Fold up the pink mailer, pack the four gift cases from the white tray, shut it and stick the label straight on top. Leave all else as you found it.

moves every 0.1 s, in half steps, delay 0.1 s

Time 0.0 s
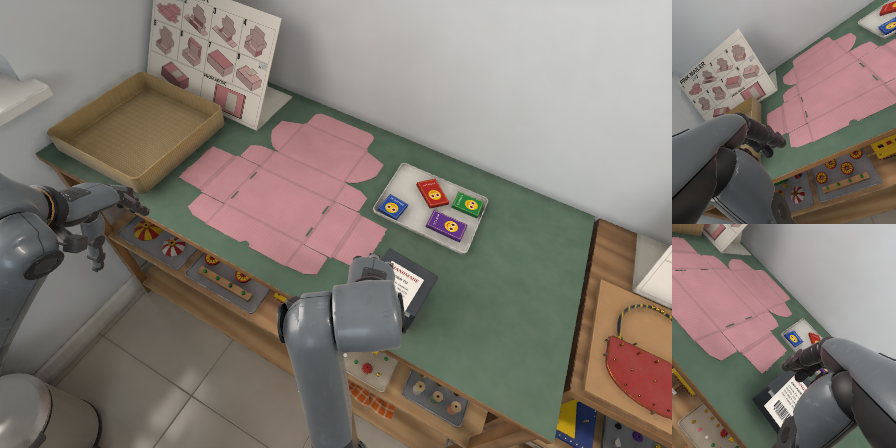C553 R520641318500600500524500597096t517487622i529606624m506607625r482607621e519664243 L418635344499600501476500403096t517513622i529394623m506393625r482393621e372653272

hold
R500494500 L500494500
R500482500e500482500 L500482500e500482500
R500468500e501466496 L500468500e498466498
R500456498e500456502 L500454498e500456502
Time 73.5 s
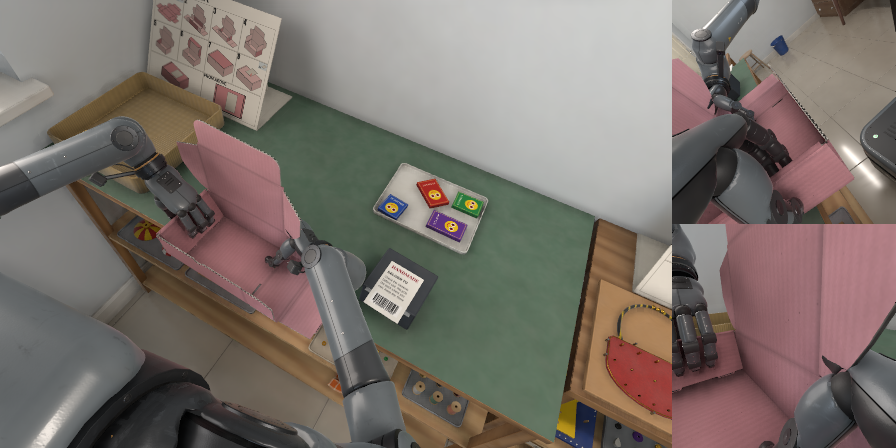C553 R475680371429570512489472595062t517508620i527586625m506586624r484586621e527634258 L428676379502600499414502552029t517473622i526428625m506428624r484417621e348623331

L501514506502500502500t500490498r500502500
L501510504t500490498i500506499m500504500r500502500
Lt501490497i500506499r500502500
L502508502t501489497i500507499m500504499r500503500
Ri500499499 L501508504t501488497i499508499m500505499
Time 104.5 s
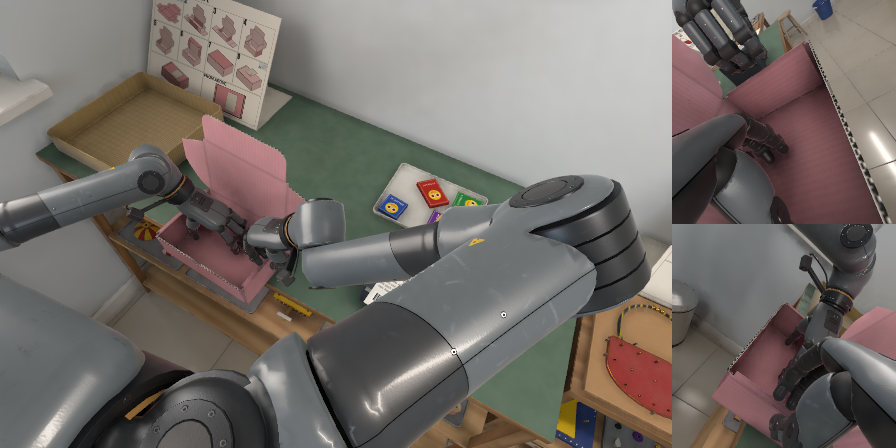C553 R479662347500600501415499553019t516531622i525566623m506566624r486567620e550556293 L445682374501600501403500524084t517504623i528404625m506405624r483403621e353629327

R503524503m500502501
R499522504t501497501
R503528503i500502501
R506530501i500504502m500502501
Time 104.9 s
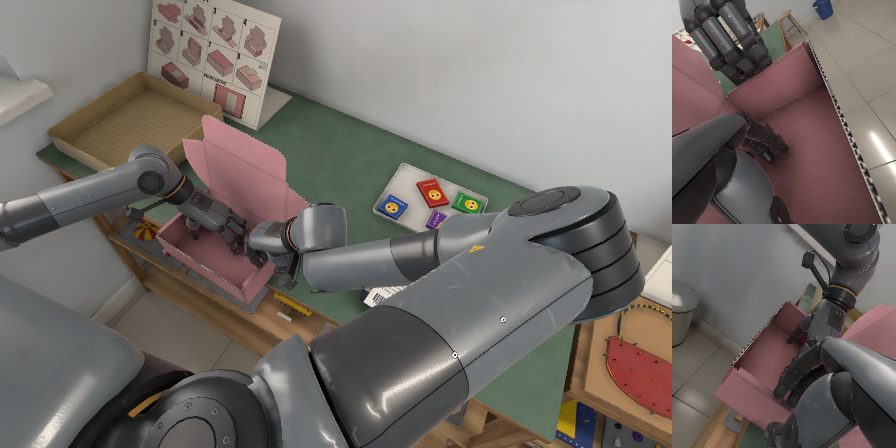C553 R479664348499600501415498553023t517526623i525565623m506566624r486568621e551558294 L445682374501600501403500524084t517504623i528404625m506404624r483403621e353629327

Ri500506502
Ri501507502m500504501
Ri501508503m500505502
Ri501509503m500505502
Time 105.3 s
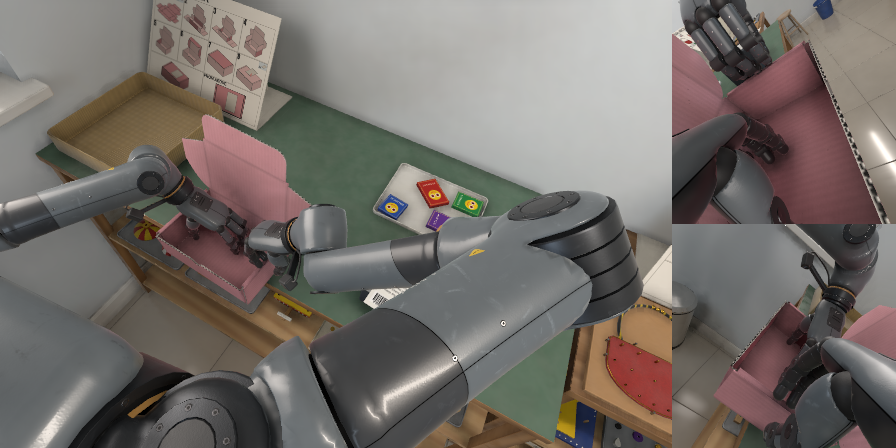C553 R478664348498600502415497552024t517525623i525565623m506566623r486568621e551559293 L445682374501600501403500523084t517504623i528404625m506404624r483403621e353629327

Ri501509503m500505502
Ri501510503m500505502
R511518498i501510503m500505502
R517492496497502495500i501511503m500505502
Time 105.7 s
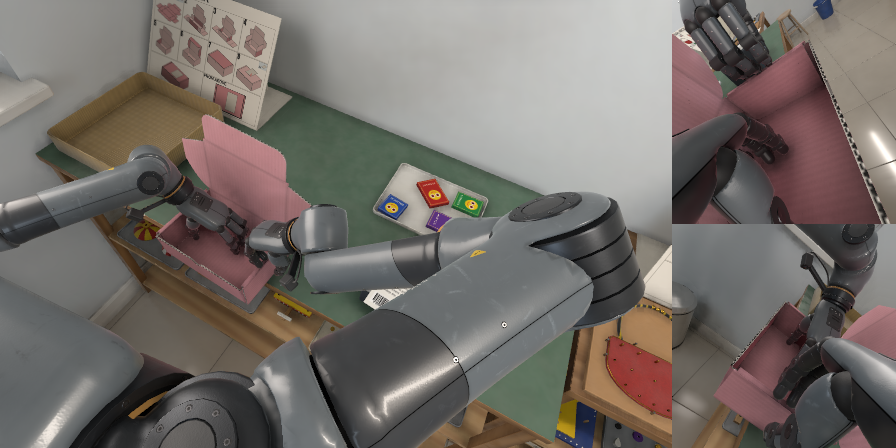C553 R479664348498600501415497553027t517525623i525567625m506570625r486568621e551558293 L445682374501600501403500523084t517504623i528404625m506404624r483403621e353629327

R534470493502506502500
R557458492510512512500i500501500m500499500
R577466492516516522500i500495498m500497499r500501500
R588476499522520531500i499494498
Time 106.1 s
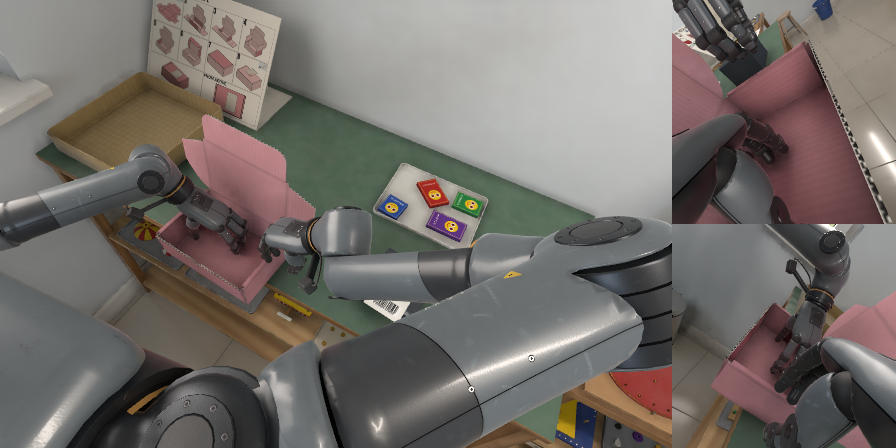C553 R488657346492599506419490558031t517525623i526575626m506571626r486568621e555555283 L445682374501600501403500524084t517504623i528404625m506404624r483403621e353629327

R591490516523522536500
R588506536525520536500
R574516553525516536500t500499500
R558520564522512538500e499558524
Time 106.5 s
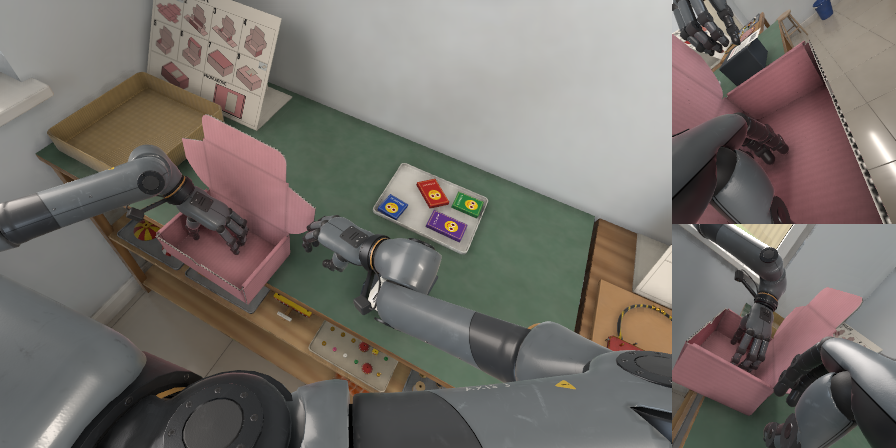C553 R506655351469591526435460564028t517525623i526570625m506569625r485569621e562565262 L445682374501600501403501524084t517505623i528404625m506405624r483403621e353629327

R536520567523508534500e493556539
R511518562525506526500e490562537 Le506508493
R487514548527506518500e491558525
R468508534526506510500e491550512
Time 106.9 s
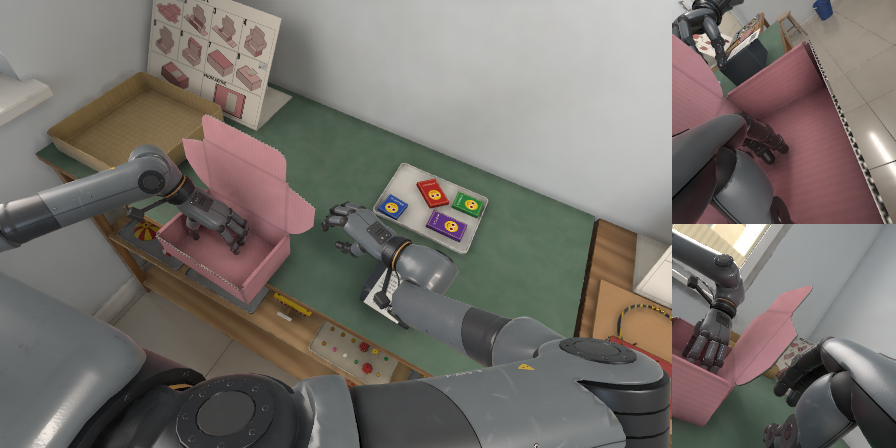C553 R511658365451576543450435558029t517524623i526570625m506569625r485569621e560577269 L445682374501600501403501524084t517505623i528404625m506405624r483403621e353629327

R467504521522504503500e492542498
R481504510512502501500e496520499
Re498508498
hold
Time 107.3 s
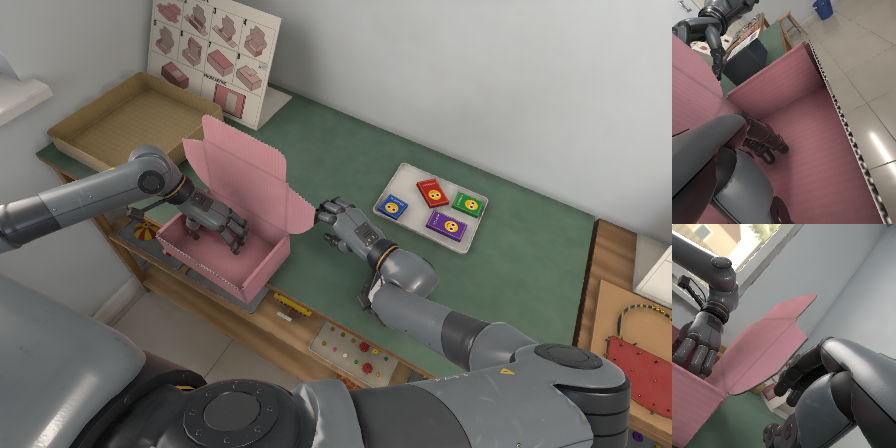C553 R506659368450568554453427549029t517524623i526570625m506569625r485569621e559586270 L445682374501600501403500524084t517504623i528404625m506404624r483403621e353629326

hold
hold
R487500485
R473498465
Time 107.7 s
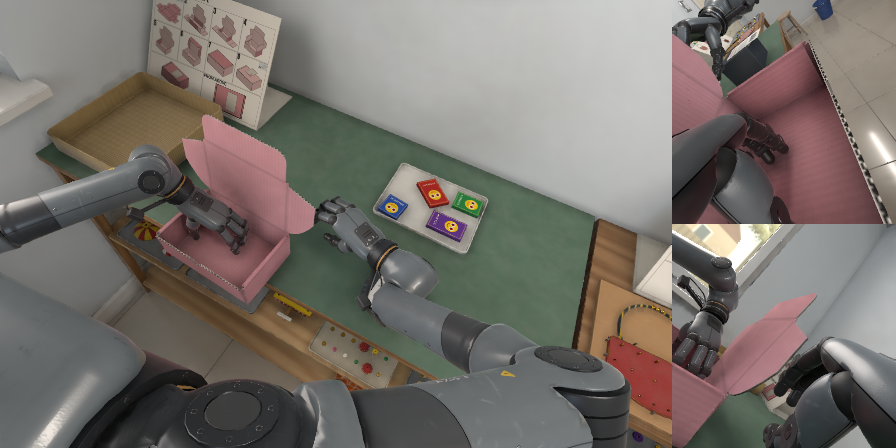C553 R505659367450568553453427550029t517524623i526570625m506569625r485569621e559586269 L445682374501600501403500524084t517505623i528404625m506405624r483403621e353629326

R463498461
R458496468e504496482
R444496475
R434494485
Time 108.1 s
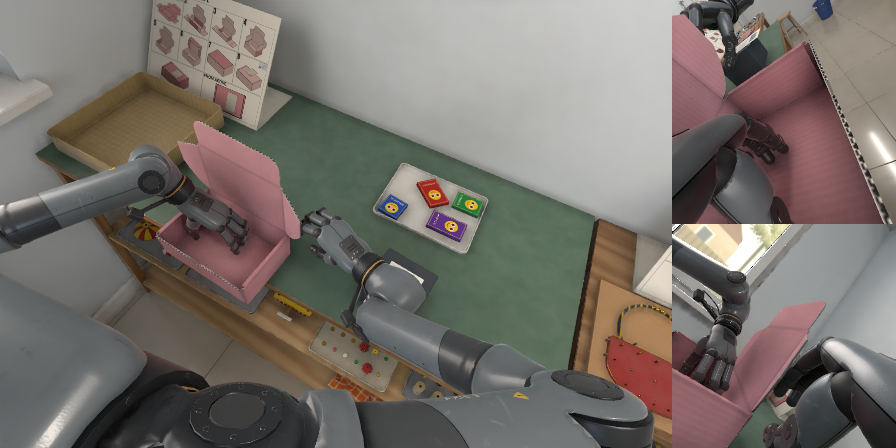C553 R496658359450568553453427550028t517524623i525567624m506569625r485569621e560585264 L445682374501600501403501524084t517505623i528404625m506405624r483403621e353629326

R417492488
R406492492
R415496506i500503501
R434498522500500500500e486538517
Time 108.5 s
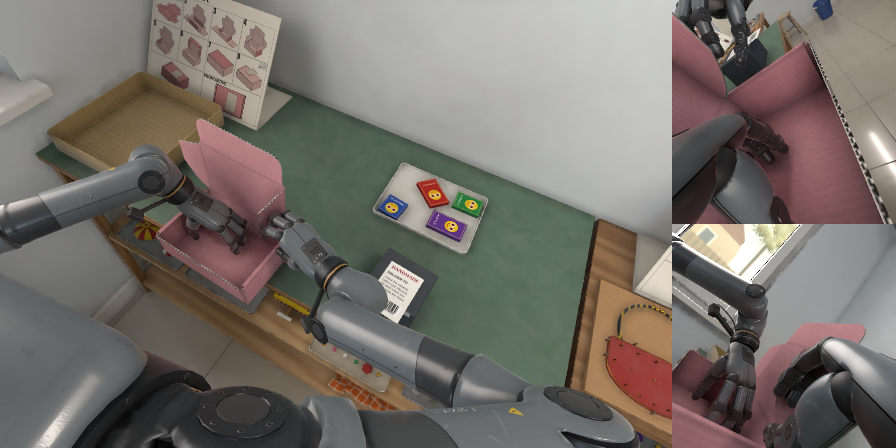C553 R477656357450568553453427549028t517524623i526569625m506568624r485569621e558593262 L445682374501600501403501524084t517505623i528404625m506405624r483403621e353629326

R457502538m500502500
R473504547r500502501
R492506547i500499500r500503501
R503504544
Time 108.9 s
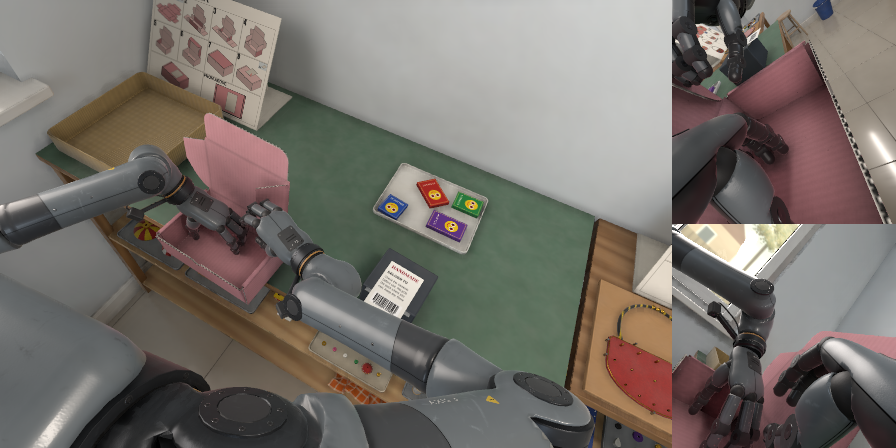C553 R471656363449568553453427549029t517524623i526570625m506569624r486568621e556598267 L445682374501600501403501524084t517505623i528404625m506405624r483403621e353629326

R508506539r500503501
R512504527
R515502495r500503501
R518500463
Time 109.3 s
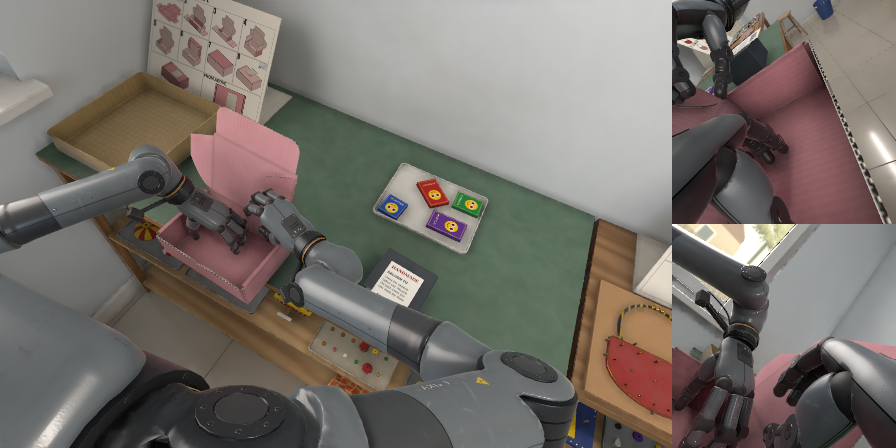C553 R472657369449568553453427549029t517524623i526569625m506570624r485569621e554598272 L445682374501600501403501524084t517505623i528404625m506404624r483403621e353629326

R518498445
R517498440
R515498442
R514498448r500500499e512472466
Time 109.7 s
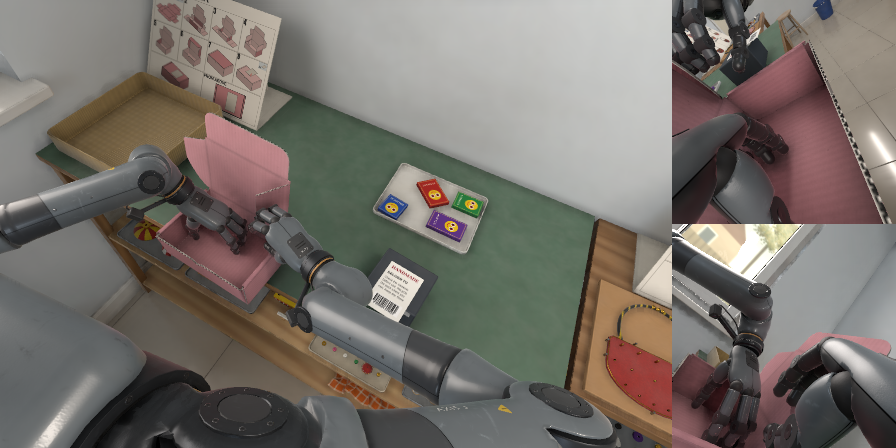C553 R476656355450568553453427549029t517524623i526569625m506570624r485571622e558593261 L445682374501600501403501524084t517505623i528404625m506405624r483403621e353629326

R507500469r500499499
R502500492
Rr500499500
hold
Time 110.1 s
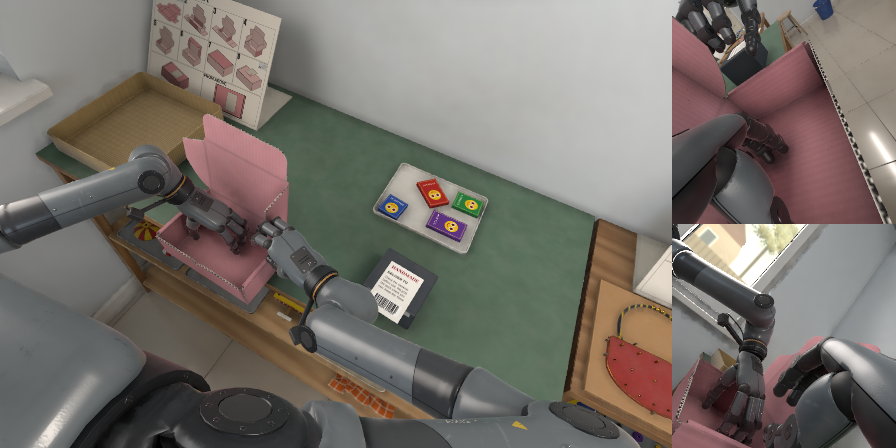C553 R477655351450568553453427549028t517524623i525569625m506570624r485570621e559591259 L445682374501600501403501524084t517505623i528404625m506405624r483403621e353629326

R500502500498498500500t500499500i500502499m500501500r500501500 L496514499
R497496487490488498500 L498484498
R493490474483480494500t500498500i500503500m500502500r500502500 L505452495
R490484473477480491500 L509432496t500501500m500499500
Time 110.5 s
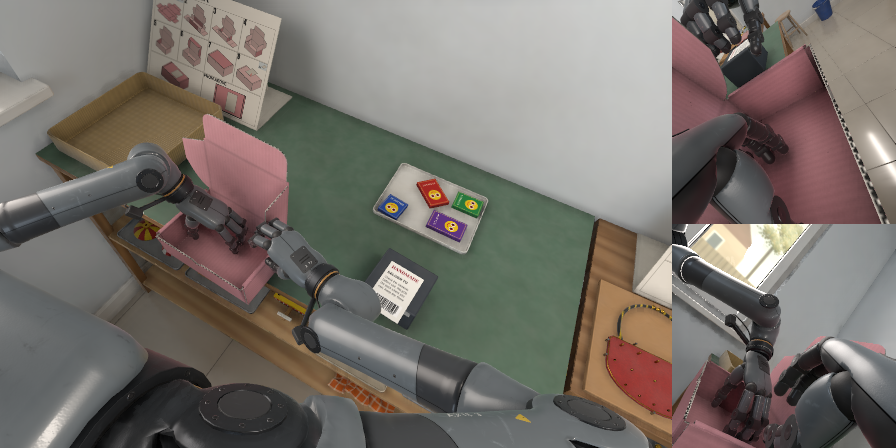C553 R477655349448571547449430550030t517523623i526570624m506570624r485571621e560589259 L445680373500600500403500524083t517503623i528404625m506404625r483403621e353629326

R485486476474482486500t500497500i500502500m500502500r500503500 L505434495t500499500i500501500m500501500r500501500
R479488483475484484500m500502500r500502500 L491448504498502500500t500496501i500501500
R475492492477488483500t500497500i500502500m500503500r500503500 L476462515t500497500i500500499m500502500r500502500
R473494500477492483500m500502500 L457466529498502500500t500498500i500499500m500501500r500503500
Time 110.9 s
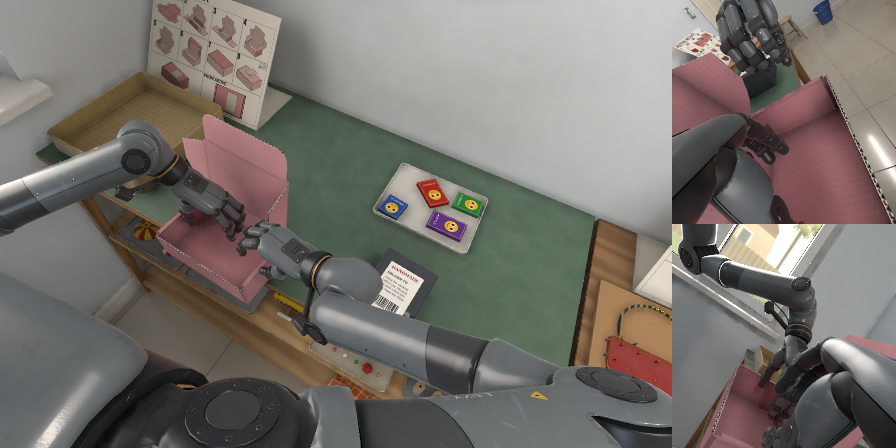C553 R474653343452583527436446554035t517521623i526573624m506573624r485573621e561578263 L445667373500600500403500524080t517501624i528405625m506404625r483404621e351626329

R469496503478494481500t500497500i500503500m500503500r500503500 L440464538496504499500t500490501i500504501m500503500r500505500
R468500507480496481500 L424458549497504497500t500499500i500502500m500502500r500502500
R467504511482498482500t500498500i500503500m500502500r500502500 L409450560497504497500t500497500i499506500m500507500r500505500
R464510517484504480500t500497500i500503500m500502500r500502500 L404448565493506494500t500500499i499508499m500505500r500505500
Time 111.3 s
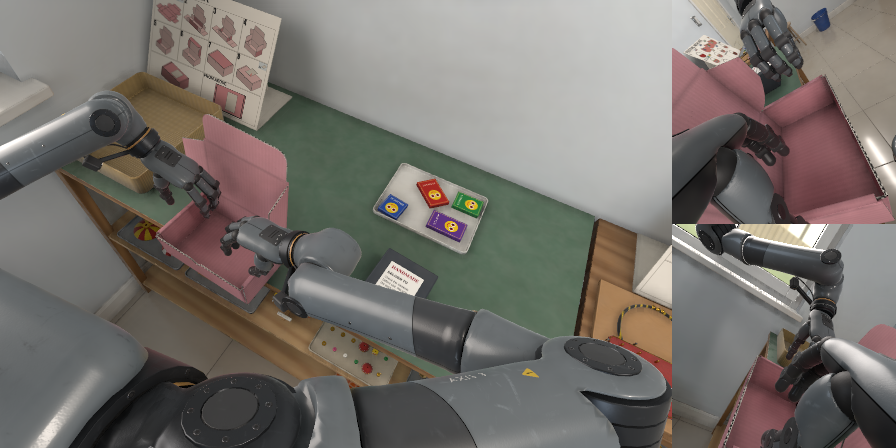C553 R467653344464593510427465559041t517518623i526575624m506576625r485576621e560579269 L430658382502600498404502527073t517496624i528407625m506407625r483408621e345621331

R462518522488508481500m500502500r500502500 L407450570492506492500t500496500i499510500m500507500r501507500
R465526529491514484500t500496500i500504500m500504500r500504500 L419458570490506488500t500491500i499510500m500505500
R468534534497518485500i500502500m500503500r500502500 L432466569489504483500t500489500i500505500m500507500r501507500
R474540533501524488500t500495500i500505500m500505500r500505500 L453480565489502477500t500490500i500504500m500511500r501510500
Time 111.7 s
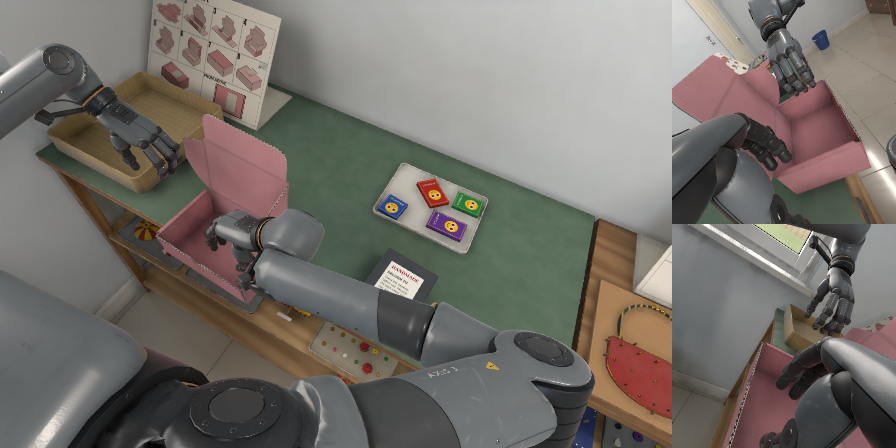C553 R460657349478597504428481567048t517515623i526579625m506579625r485579621e556592275 L411647397510599492406512531057t517490624i527419625m506415625r484415621e341613334

R483544531502528490500t500498500i500502500m500502500r500502500 L477494558488502473500t500491500i500505500m500512500r501507500
R490546528502528490500t500494500i501506500m500506500r499506500 L501510551488498469500t500492500m500505500r500505500
R495544523500530492500t500498500i500502500m500502500r500502500 L524524548487496466500t500497500i499506500m500505500r500505500
R500542520498530491500t500493500i501506500m500506500r499507500 L547538549487492464500t500497500i499506500m500505500r500505500
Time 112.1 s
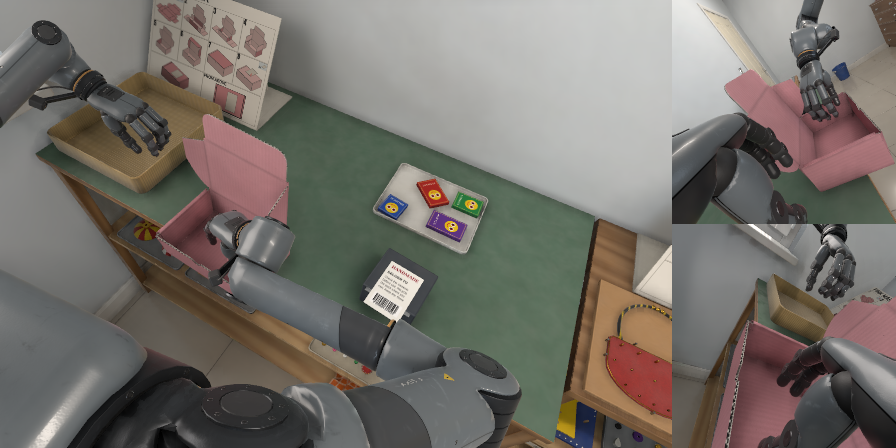C553 R457667356487599508442486580058t517510623i527584625m506584625r484584621e547610276 L408646409533593483411537529038t517480624i526424625m506425625r485424621e347613342

R504540519496530491500t500498500i500501500m500501500r500502500 L563546547488486463500i500504500m500502500r500505500
R506536518494528490500t500493500i501506500m500506500r499506500e468532507 L566546535491486465500t500489498i499506499m500503499r500504500
R507532514492528490500t500498500i500502500m500502500r500501500 L561540522497490469500t500498500i500502500m500501500r500502500
R506528510490526490500t500494500i501507500m500507500r499506500 L549532499500496471500t500494499i500505499m500503500
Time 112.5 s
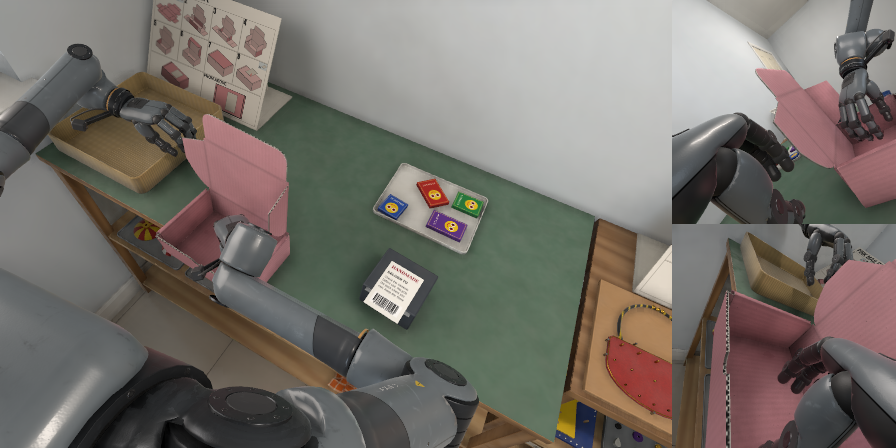C553 R458675360495600505461493592068t517505624i527589625m506589625r484589621e539621276 L422655418558578479424562519027t517474623i526431625m506430624r485430621e364616350

R507524508490522492500 L539524482502502474500t500503500i500499500m500501500
R503512505t500496500m500504500 L519514486501502484500i500499500
Ri500501500
R500500500500500500500 L500500498
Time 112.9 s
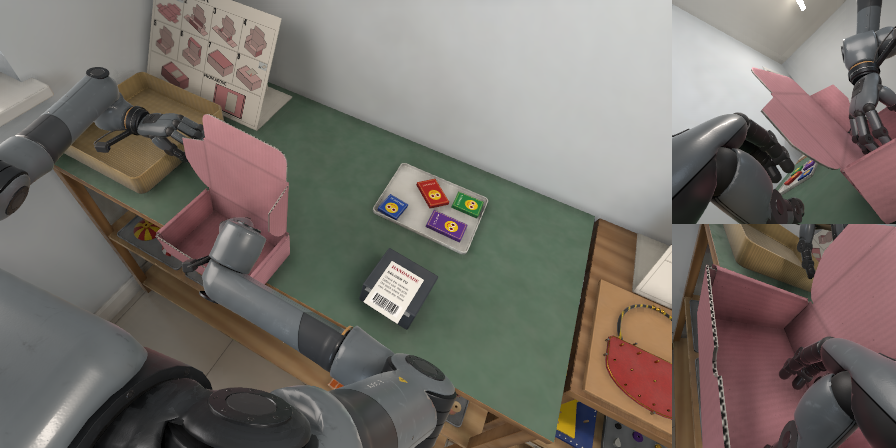C553 R459679362500600500473500596078t516500624i528594625m506594625r483594621e533624278 L429659416570568479435573519027t517475623i526431625m506431624r485430621e372618351

hold
hold
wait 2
R500500498
R501498496 L500500500
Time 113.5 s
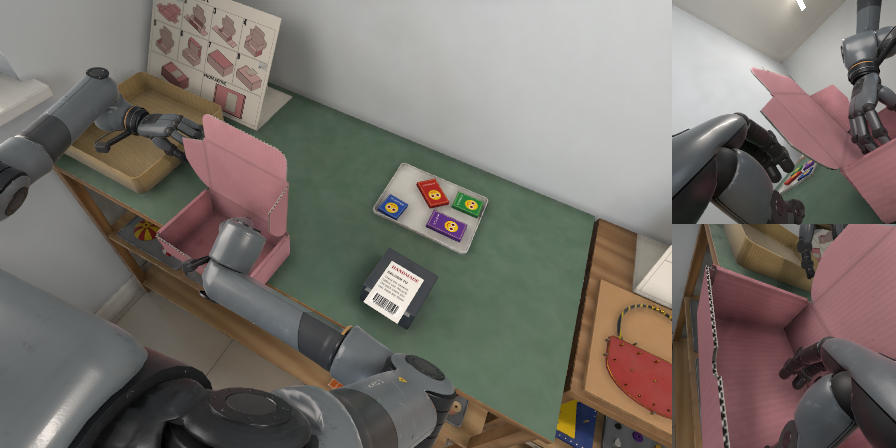C553 R459679362500600500473500596078t516499623i528594625m506594625r483594621e533624278 L429659416570568479434573519028t517476623i526431625m506431624r485430621e372618351

hold
hold
hold
R500514498500502500500 L500498500
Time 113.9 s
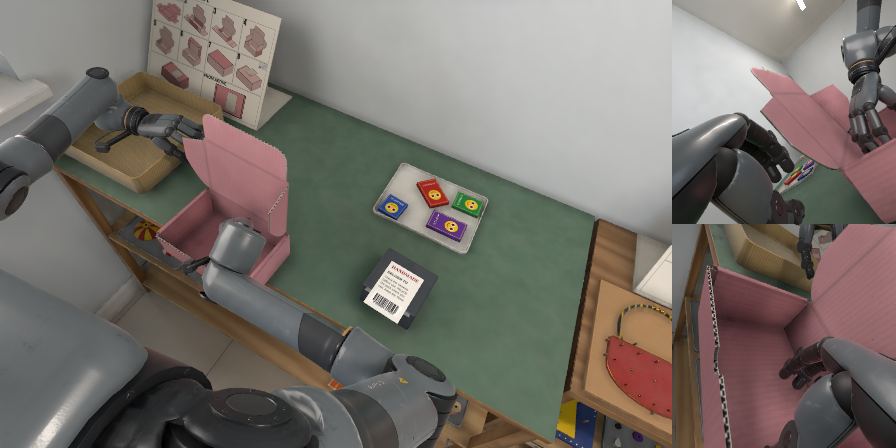C553 R459679361500600500473500596078t516499623i528594625m506594625r483594621e534624278 L429659416570568479434573519028t517476623i526431625m506431624r485430621e372618351

R503528497 L502496498
R501530496 L502494498500502500500
R500522498 L499494496
R501520496 L486498479
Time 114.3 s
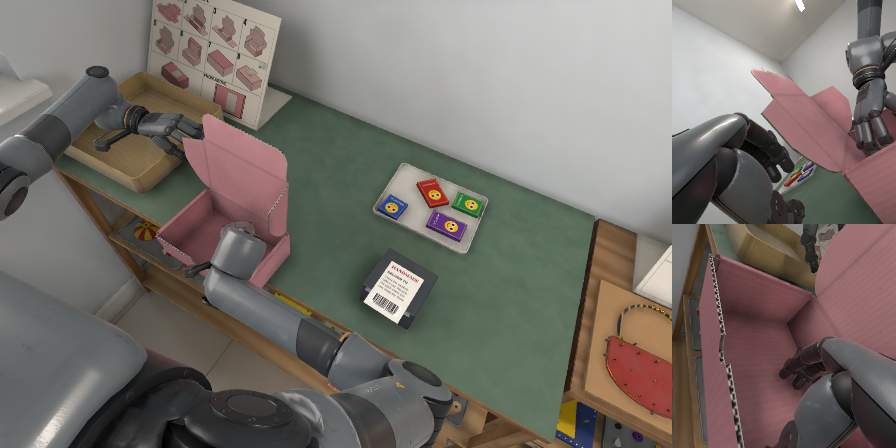C553 R460682361500600501474499597078t516499623i528594625m506593624r483594621e533626277 L430658415570568479435573520028t517476623i526431625m506431624r485430621e372618351

Rt501501500 L476500462
L476496450
Rm500502501 L484494441
L499492430
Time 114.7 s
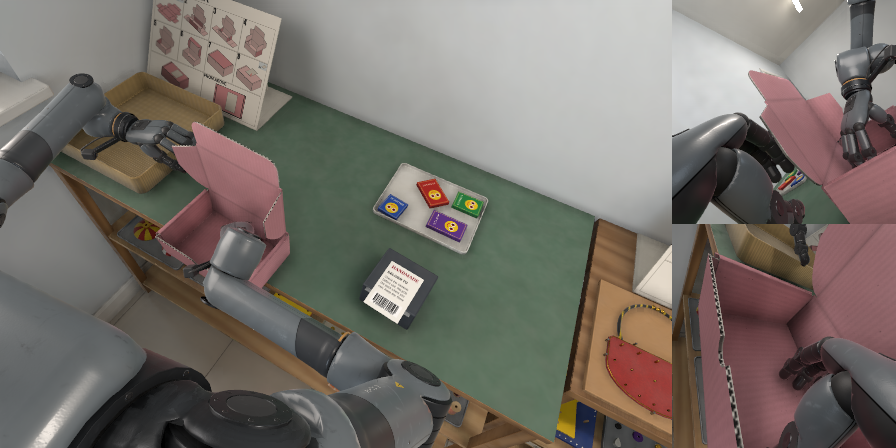C553 R459682361500600501474499597079t516498623i528594625m506593624r483594621e532626277 L425657406569569479434572520028t517476623i526431625m506431624r485430621e364624342

Rt502503501m500503502 L515492421
L528492410
Rt503504501m500504502 L536492410i500496501e469522426
L545494434e486514452
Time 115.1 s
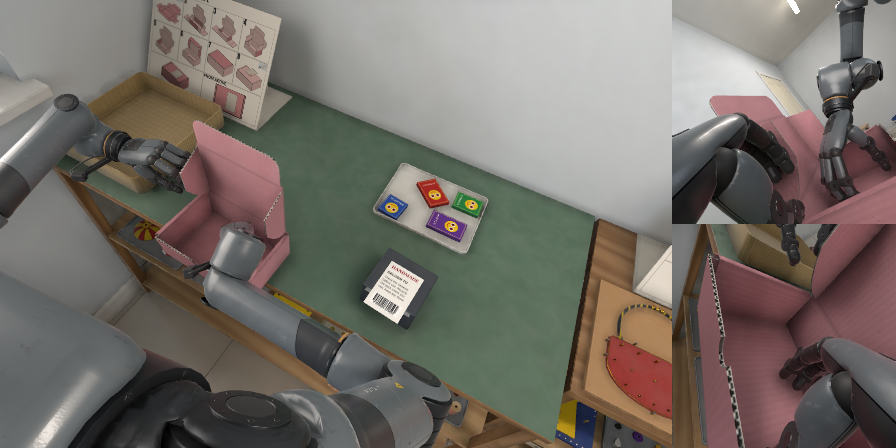C553 R459682361500600501473499596079t515498623i528594625m506592624r483594621e532626277 L429656388569569479434572520027t517476623i525431625m506433624r485430621e355631325

Rm500504501 L555498465m500497501e506512481
Rt503503501m500504501 L557504494i500501500m500499501e521510505
Rt504503501 L551506511e527506518
L540506523
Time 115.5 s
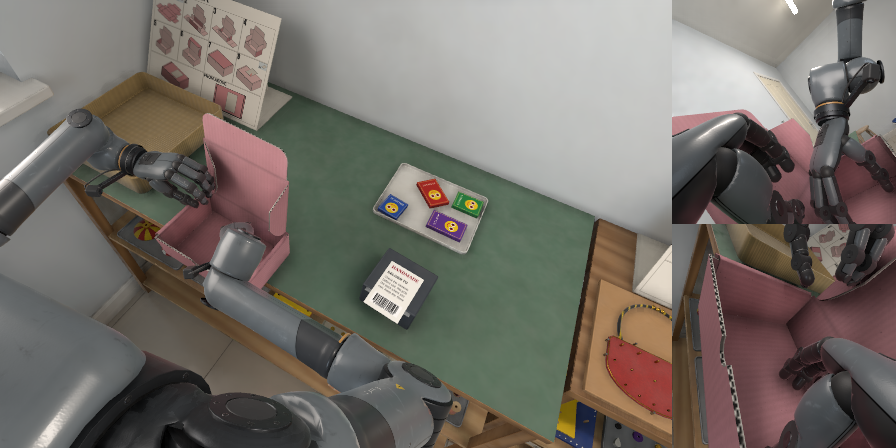C553 R459682361500600501473499596078t516499624i528594625m506593625r483594621e532626277 L440655381570569479434573520029t517476623i526430625m506430625r485431621e355634319

Rm500505501 L529506525
L517504518r500498500
hold
Rt504503500
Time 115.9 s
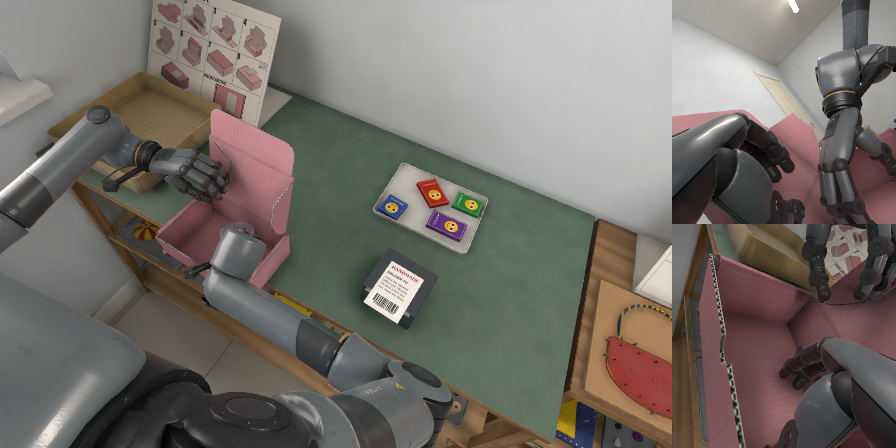C553 R459682361500600501473499596078t516499624i528594625m506593625r483594621e532626277 L446656385570568479435573520028t517476623i526431625m506431625r486432620e360634324

Lr500497501
L495502503
Rm500505500 L467500499
Rt504503501 L436496494
L418496492
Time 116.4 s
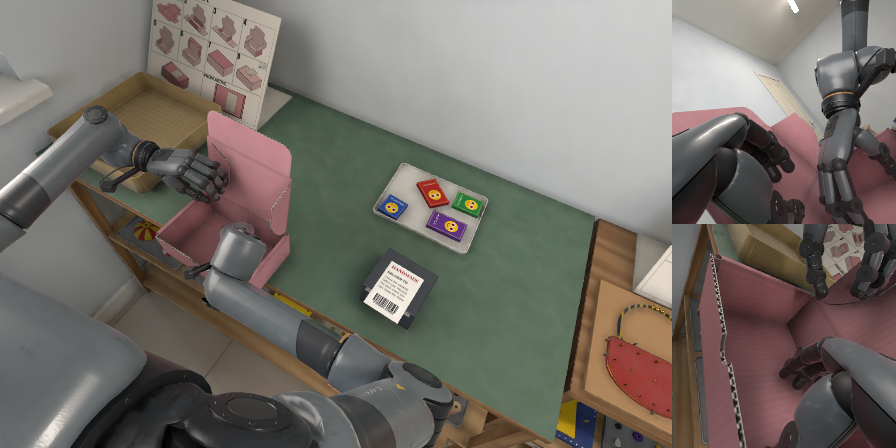C553 R460682361500600501473499596078t516500623i528594625m506594625r483594621e532626277 L441656384569569479434573520028t517476623i526431625m506431625r485429621e356633321

Rt504503501 L418496492500498502500i500499500
Rm500505501 L433488496506492518500
R502518498t505503501 L451482501514484538500t500501501m500499500
L464480506520480547500i500499500
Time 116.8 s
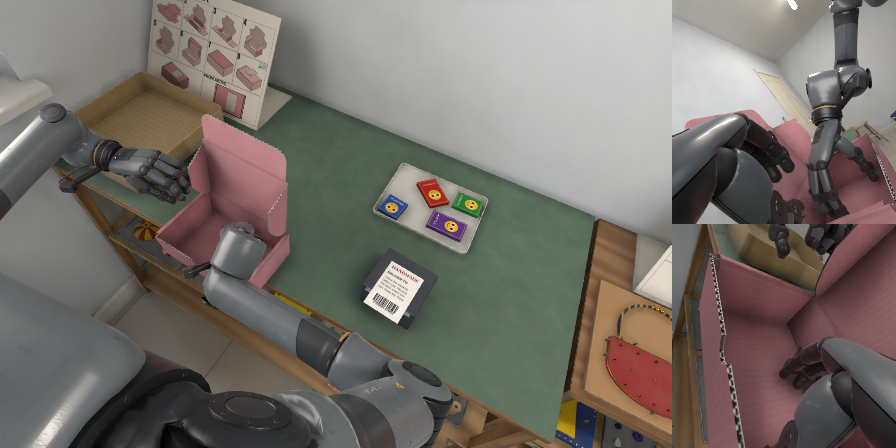C553 R459682361500600501473499596078t516499624i528594625m506594624r483594621e533625277 L426654382566573483430568520029t517476623i526430625m506431625r485429621e348631316

L469478512523476546500t500503500i500498499m500497499r500499500
L473474519524474542500i500498500
L482470527525474534500t500501500m500499500
L496458538526474522500t500504500i500496500m500496500r500496500
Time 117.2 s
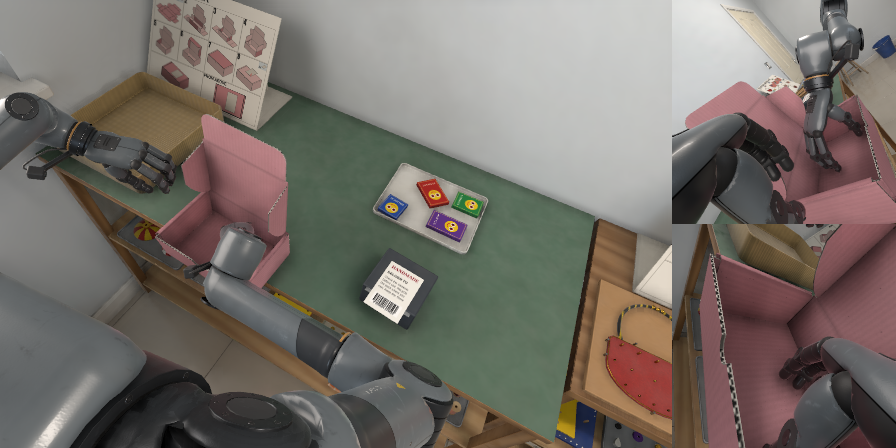C553 R459682361500600501473499596078t517500624i528594625m506594624r483594621e533625277 L417649385538592506408537513033t517478624i526429624m506428624r485428621e336623311

R502518498 L507444544525472509500t500503500i500497500m500497500r500497500
R502516498t503502500 L522426542521470490500t500508500i501493500m500492500r499492500
L535412534518472473500t500502500i500498500m500498500r500498500
L549404519512472462500t500506500i501494500m500494500r499494500
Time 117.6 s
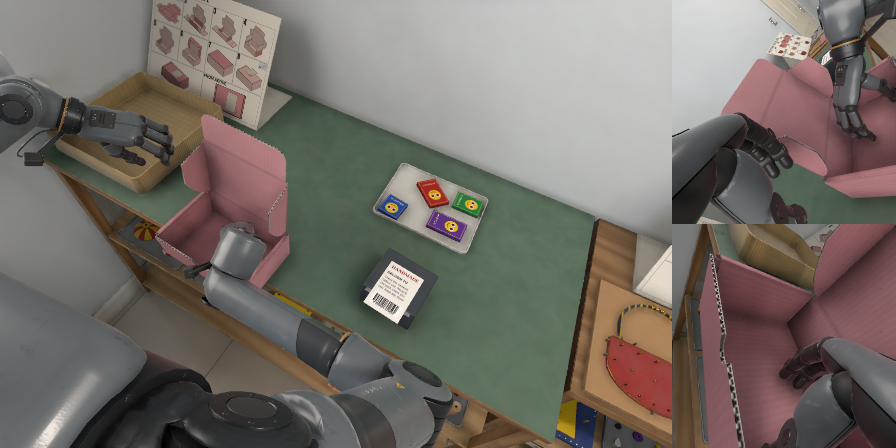C553 R459682361500600501473499596078t518500624i528594625m506594625r483594621e533625277 L418637394527592529404529498042t517482624i526424625m506424624r485424621e333620311

Rt502502500 L560408505508472453500t500502500i500498500m500499500r500499500
L567426494507472450500t500507500i501493500m500493500r499493500
L571448483505474450500t500502500i500498500m500499500r500498500
R502514498t501501500 L581474475502476451500t500506500i501494500m500494500r499494500
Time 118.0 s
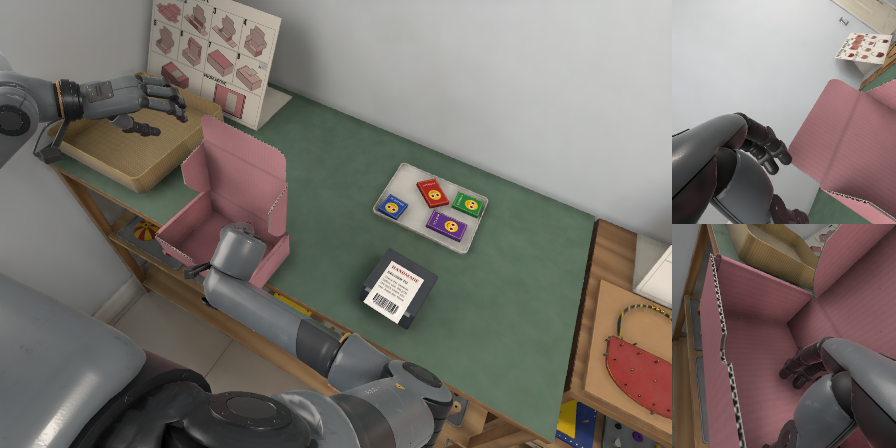C553 R459682361500600501473499596078t518500624i528594625m506594625r483594621e533626277 L431616396547576544421559482051t517487624i527419625m506419625r484419621e342629306

L590498473502478453500t500502500i500498500m500498500r500498500
R502514500 L592522471501478457500t500507500i501493500m500493500r499493500
L588538472502480462500t500502500i500498500m500498500r500498500e602526410
Rt500501501 L570538479502484472500t500507500i501494500m500493500r499494500e563508438
